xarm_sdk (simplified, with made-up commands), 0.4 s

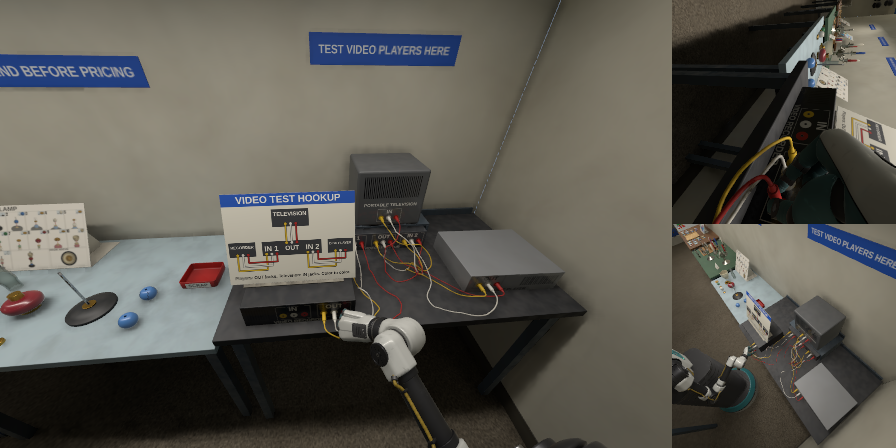R 447 -224 52, 71 -21 -67, 28 96 0, 0, tips 15 37 125, 16 58 126, 7 45 65, -10 42 59, -21 41 53. Base. Head -21 32. Camera 85 -36 689, 77 -31 -56, -37 -93 1
arm.set_servo_cartesian([446.5, -224.4, 51.7, 180.0, 47.9, 163.8])
arm.set_gripper_position(0)
arm.move_thumb(15.4, 36.7, 125.0)
arm.move_index(16.0, 58.3, 126.5)
arm.move_middle(6.8, 44.8, 65.4)
arm.move_ring(-9.8, 41.7, 59.0)
arm.move_little(-21.1, 41.0, 53.4)
base.move(0.0, 0.0, 0.0)
head.move(-21.4, 32.3)

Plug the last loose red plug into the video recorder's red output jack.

arm.set_servo_cartesian([451.0, -220.8, 50.0, 180.0, 46.9, 162.8])
arm.move_thumb(15.4, 46.8, 122.0)
arm.move_index(17.6, 48.6, 123.7)
arm.move_ring(-9.9, 41.8, 58.4)
arm.move_little(-21.2, 41.0, 53.1)
base.move(-0.1, 0.1, 0.0)
